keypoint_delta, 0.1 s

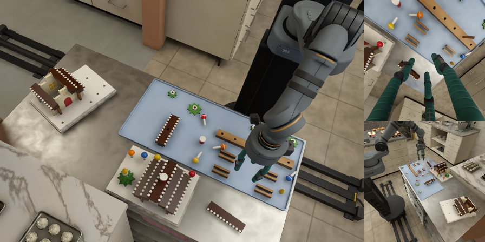R 283 867 367, 0 100 0, 58 0 82, 56. Base. Camera 1008, 7 85 52, 100 -8 0

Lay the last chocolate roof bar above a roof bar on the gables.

R500519500500500500500500500 B500500500
